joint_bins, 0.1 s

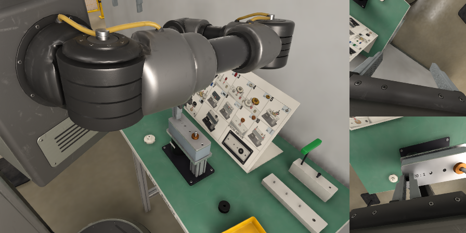R joints 81 21 -99 114 -82 -13 27, 422 -138 996, 0 0 -100, -40 -92 0, 9. L joints 117 18 -110 81 -84 27 150, 582 188 1257, 0 0 -100, 0 100 0, 110. Torso joints 895. Base. Camera -92 -473 1554, 61 41 -68, 55 -83 0

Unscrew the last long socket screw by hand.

128 128 128 128 128 128 120 15 128 128 128 128 128 128 128 255 128 128 128 128
